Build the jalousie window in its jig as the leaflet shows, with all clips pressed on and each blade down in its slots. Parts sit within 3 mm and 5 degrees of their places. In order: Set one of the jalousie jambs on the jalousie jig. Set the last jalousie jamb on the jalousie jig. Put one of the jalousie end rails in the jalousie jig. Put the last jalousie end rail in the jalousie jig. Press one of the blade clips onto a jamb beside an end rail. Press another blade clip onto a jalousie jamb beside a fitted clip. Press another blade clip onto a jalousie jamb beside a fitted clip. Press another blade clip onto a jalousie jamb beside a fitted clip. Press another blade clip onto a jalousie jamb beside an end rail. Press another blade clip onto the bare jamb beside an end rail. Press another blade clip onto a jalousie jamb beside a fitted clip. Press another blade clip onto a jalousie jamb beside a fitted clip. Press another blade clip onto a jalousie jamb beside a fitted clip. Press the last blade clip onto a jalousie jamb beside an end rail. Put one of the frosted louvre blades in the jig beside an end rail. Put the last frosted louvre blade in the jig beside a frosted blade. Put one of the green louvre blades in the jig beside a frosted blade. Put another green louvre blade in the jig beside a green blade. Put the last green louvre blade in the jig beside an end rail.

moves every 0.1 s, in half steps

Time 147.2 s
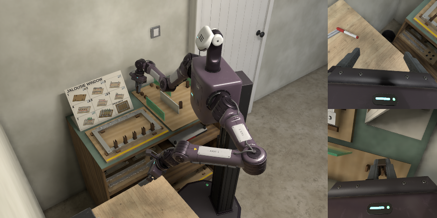C539 R447836717484597480420500560015e505781659 L473791484438577517527500596110e586725446

R501480404500538500500
R499476388500546500500
R493474386500550500500
R476482396498554499500
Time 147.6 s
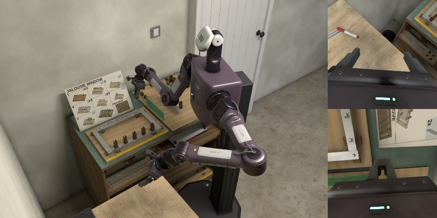C539 R445831693478597487447499585015e508790633 L473792483438577517527500596110e586725446

R457488405498560499500
R447496411497562501500
R445500412499560502500
R445500412499560502500
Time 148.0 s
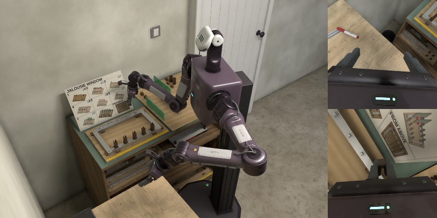C539 R435830675475597497485499599015e520795626 L473792483438577518527500596110e586725446

R446498413499560502500
R445498412499560502500
R445500412498560499500
R441500415498560499500
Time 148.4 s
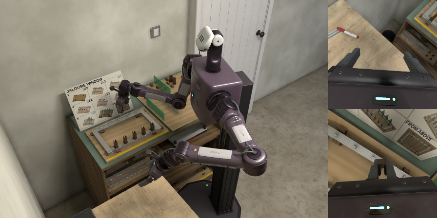C539 R422830656476597509532499595015e523796635 L473792483438577518527500596110e586725446

R434500416499558502500
R422500424499554502500
R411498435499548502500
R410496441499542502500
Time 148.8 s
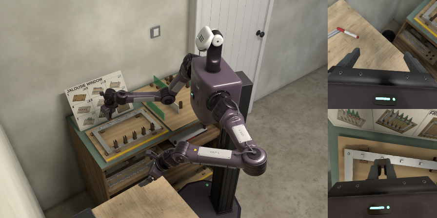C539 R402831637482597519571499571015e504788637 L473792483438577517527500596110e586725446

R419494447499536502500
R442494459499526502500
R466494472499514502500
R486496487499506502500
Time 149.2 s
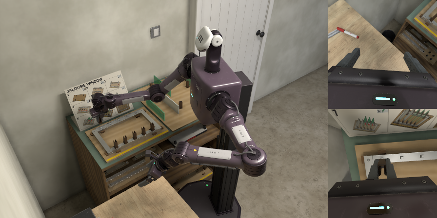C539 R390830629485596522582499557015e488776629 L473792483438577518527500596110e587726446

hold
R502498501
hold
hold
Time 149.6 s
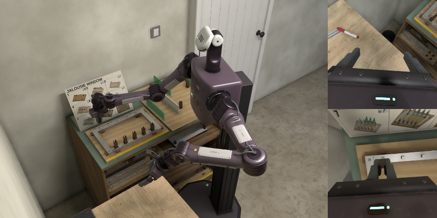C539 R390830629485596522582500557015e487775629 L473792483438577518527500596110e587726446

hold
R500522504498500499500
R499544506
R500542504
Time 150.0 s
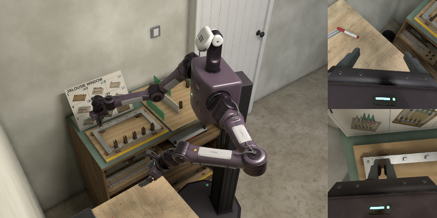C539 R389837629486597521582500557015e487774627 L473792483438577518527500596110e587726446

R501530503
R503522503
R505516502
R504514502
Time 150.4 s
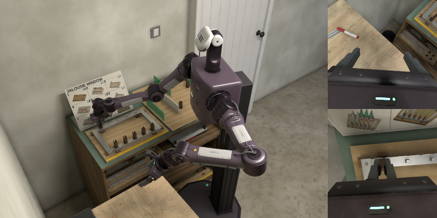C539 R389841630486597521582500557015e486773626 L473792483438577518527500596110e587726446

R504514502
R502514501
R502514501
hold
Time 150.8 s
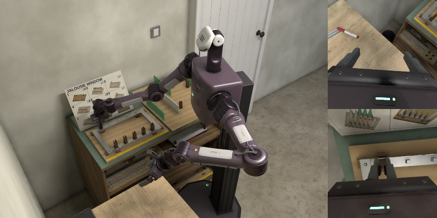C539 R389843630485597522582500557015e485772626 L474791483438576518527500596110e586725446

hold
hold
R502510501
R502506501
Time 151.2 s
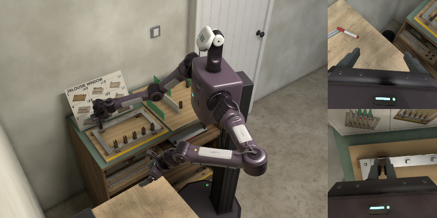C539 R389843630485597521582500557015e485772626 L474792483438576518527500596110e586725446

R502502501
R502500501
hold
R502498501
hold
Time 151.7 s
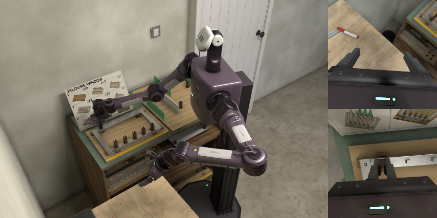C539 R389843630485597521582500557015e486773626 L473792483438577518527500596110e586726446

hold
hold
R500502500
R500504500498500499515
hold
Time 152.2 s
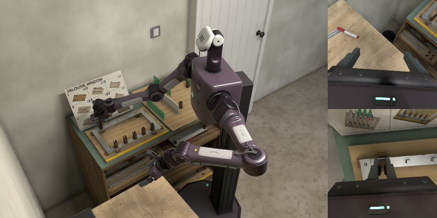C539 R389843630485597521582500557015e485773626 L474791483438576518527500596110e587726446

hold
hold
hold
hold
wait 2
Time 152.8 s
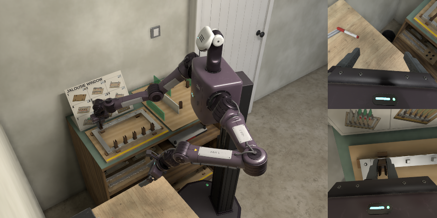C539 R389843629486597521582500557027e485772626 L473792483438577518527500596110e586725446

hold
R503498503500500500500
hold
R505496502
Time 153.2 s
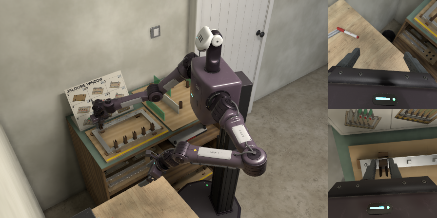C539 R389844630486597521582500557030e485773626 L473792483438577517527500596110e587726446

hold
hold
hold
hold
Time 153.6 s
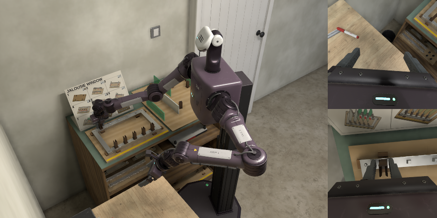C539 R389844630486597521582499557030e485772626 L473792483438577518527500596110e587726446

hold
R507496505
hold
hold
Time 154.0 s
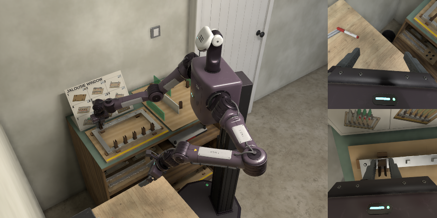C539 R389843630486597521582500557030e486773626 L473792483438577518527500596110e587726446

hold
hold
R504480502
R504454502
R505426504
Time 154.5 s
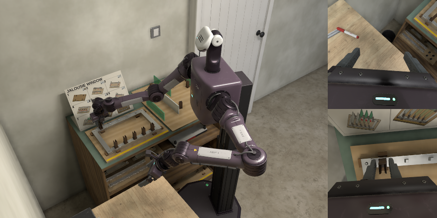C539 R389839630486597521582500557030e487774627 L473792483438577518527500596110e587726446

R514412513500504500500
R538432543498520504500
R566466573496536505500
R581488590496542505500
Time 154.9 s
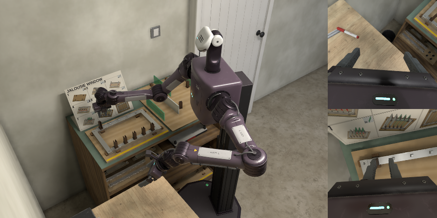C539 R395825636486597522588502548030e493780635 L473792483438577518527500596110e587726446

R583498593496544505500
R583502593495546507500
R584504592497546507500
R584504592497544507500
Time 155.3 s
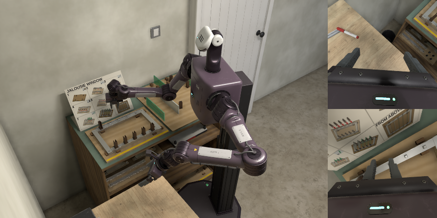C539 R415824658488597522599509513030e508787647 L473792483438577518527500596110e587726446

R586502592497544507500
R584502592496544505500
R584502592495546502500
R584502592495546502500
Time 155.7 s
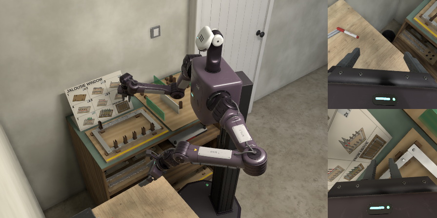C539 R434825677491597522597513479030e522790655 L473792483438577518527500596110e586725446

R586504592495544502500
R586502592495544502500
R585502590495544502500
R585502590494544504500
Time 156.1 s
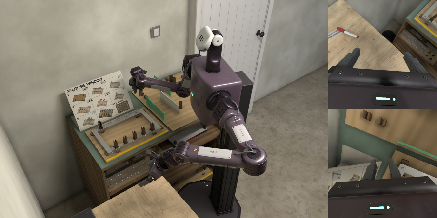C539 R452825697496598520584514448030e532791659 L473792483438577518527500596110e586725446

R585502590494544504500
R585502590497544503500
R585504590497544503500
R583502589496544505500
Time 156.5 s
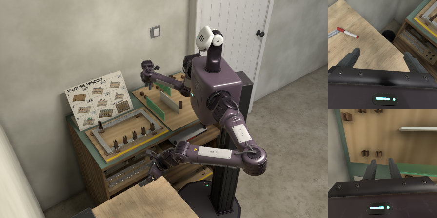C539 R471826717498599516562514423030e537791661 L473792483438577517527500596110e586725446

R584502587496544505500
R584502587494544504500
R584502587491544500500
R582502586491544500500
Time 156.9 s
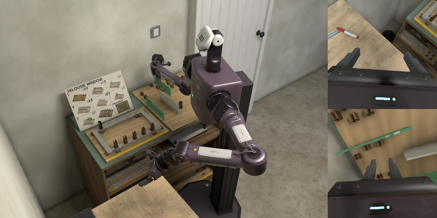C539 R489826736500599511532510406030e537789665 L473792483438577518527500596110e586725446

R582504586492544503500
R582512586492542503500
R581520584493542501500
R575524579494540499500
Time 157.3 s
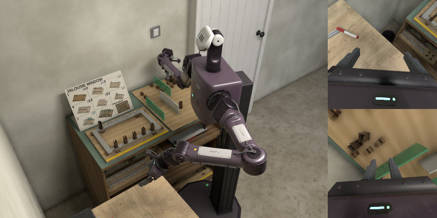C539 R505829752500600504503504400030e530782674 L473791483438577517527500596110e586725446

R567524571496536500500
R552518551497526501500
R532510532499516502500
R517502516500508500500
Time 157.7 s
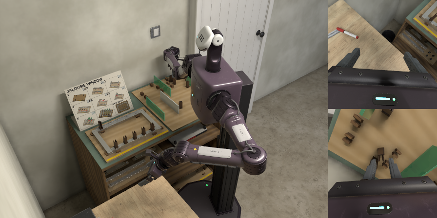C539 R518834767499600499478499402030e526772683 L473791484438577517527500596110e586725446

hold
R503498499
hold
hold
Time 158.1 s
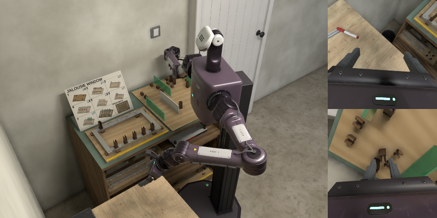C539 R518834767500600500477499403030e526772684 L473792483438577517527500596110e586725446

hold
hold
R502498496
hold
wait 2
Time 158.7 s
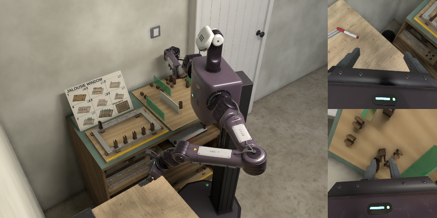C539 R518834767500600500477500403030e526772683 L473792483438577517527500596110e586725446

R503528497
R504556495502500501500
R502556496
R503542499
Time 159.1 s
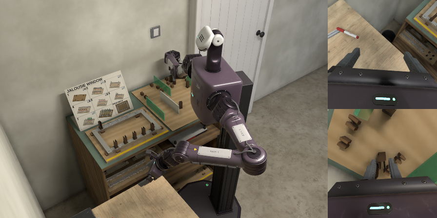C539 R518843766500600500477500403030e524772683 L473791483438577517527500596110e586725446

R503532499
R503526499
R503512499
hold
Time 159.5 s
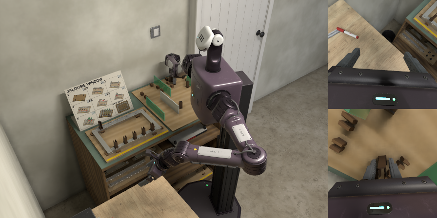C539 R518849766500600500477500403030e524771683 L473791483438577517527500596110e586725446

hold
R501500498500500500470
hold
R503498499
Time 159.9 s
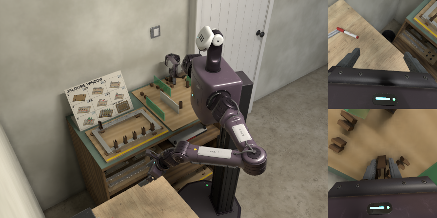C539 R518849766500600500477500403030e524771683 L473792483438577517527500596110e586725446

hold
hold
hold
R503494499
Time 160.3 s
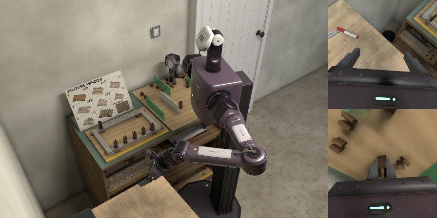C539 R518849766500600500477500403016e524771683 L473791483438577517527500596110e586725446

R503478499
R503458499
R503434499
R503418499
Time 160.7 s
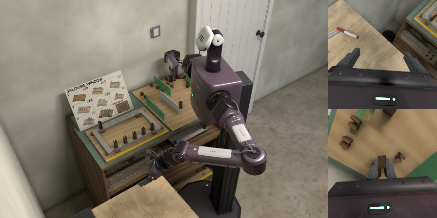C539 R519841767500600501477501403015e525772682 L473791483438577517527500596110e586725446

R502430496
R502454496
R503478499
R502492501
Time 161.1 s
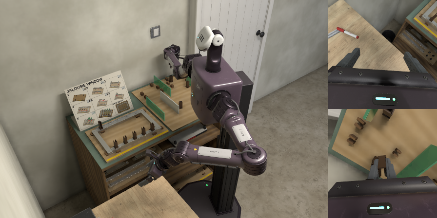C539 R518830766500600500477500403015e527772683 L473791483438577517527500596110e586725446

hold
hold
R490494483502492501500
R474490465504482500500
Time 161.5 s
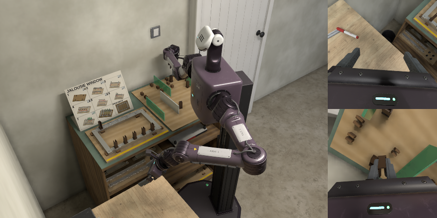C539 R516829764500600501482501402015e528774682 L473791484438577517527500596110e586725446

R452486444506470501500
R435482425507460503500
R425482412507454503500
R422484409507452503500
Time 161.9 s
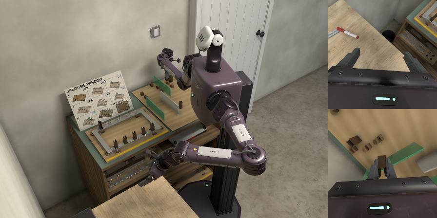C539 R503826750498600507508507401015e534785671 L473792483438577517527500596110e586725446

R420490408507450503500
R418496407507450503500
R418500407506450501500
R420504408504450500500
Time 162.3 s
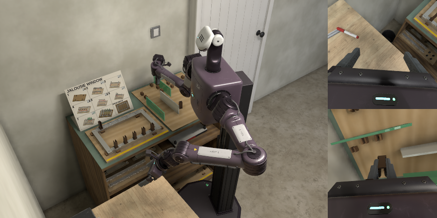C539 R483825727493599511549513414015e537791661 L473792483438577517527500596110e586725446

R420504408503450499500
R418504407502450501500
R420504408500452500500
R420504408501452498500
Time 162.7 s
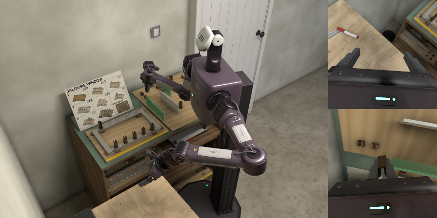C539 R464826706490599510577514438015e535794654 L473792483438577517527500596110e586725446

R420504408503450499500
R419504405503450499500
R420504408503452499500
R422504409501450498500
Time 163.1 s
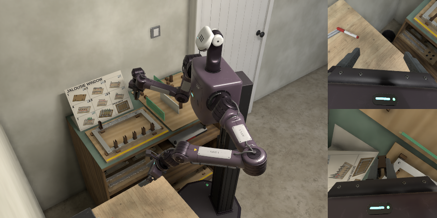C539 R446828686489599508595513473015e529794649 L473792483438577517527500596110e586725446

R423504407499450497500
R423504407500452496500
R423504407498452495500
R423504407497450492500
